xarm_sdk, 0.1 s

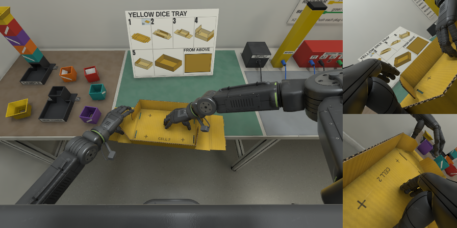R 443 -27 814, 1 2 -100, 10 99 2, 81, tips 13 -10 103, 17 88 105, 4 90 106, -10 90 102, -24 88 86. L 447 179 858, 50 -25 -83, -74 38 -56, 81, tips 12 12 103, 18 -89 104, 4 -90 106, -11 -90 102, -24 -88 86. Base. Head 0 57. Camera 121 0 1425, 54 0 -84, 0 -100 0
right.set_servo_cartesian([443.1, -26.6, 813.9, 178.8, 0.3, 174.4])
right.set_gripper_position(850)
right.move_thumb(12.7, -10.3, 103.0)
right.move_index(17.4, 87.8, 104.7)
right.move_middle(3.5, 89.5, 105.8)
right.move_ring(-10.3, 89.6, 102.2)
right.move_little(-23.9, 88.1, 85.6)
left.set_servo_cartesian([447.2, 178.8, 857.7, -146.2, 0.3, -117.3])
left.set_gripper_position(850)
left.move_thumb(12.3, 11.6, 102.8)
left.move_index(17.7, -89.0, 103.9)
left.move_middle(3.7, -89.5, 105.6)
left.move_ring(-10.5, -90.0, 102.1)
left.move_little(-23.7, -87.9, 85.7)
base.move(0.0, 0.0, 0.0)
head.move(0.0, 57.4)

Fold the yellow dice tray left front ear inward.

right.set_servo_cartesian([442.8, -27.4, 809.5, 179.9, 0.0, 174.5])
right.move_thumb(13.3, -10.4, 103.0)
right.move_index(17.4, 89.4, 104.5)
right.move_middle(3.5, 88.6, 105.9)
right.move_ring(-10.4, 89.7, 102.1)
right.move_little(-23.3, 88.1, 85.4)
left.set_servo_cartesian([461.2, 158.1, 858.0, -146.0, 0.3, -117.3])
left.set_gripper_position(845)
left.move_thumb(12.5, 9.6, 103.8)
left.move_index(17.7, -89.8, 103.7)
left.move_middle(3.4, -89.0, 105.6)
left.move_ring(-10.6, -90.1, 102.1)
base.move(0.1, 0.0, 0.0)
head.move(0.0, 57.3)
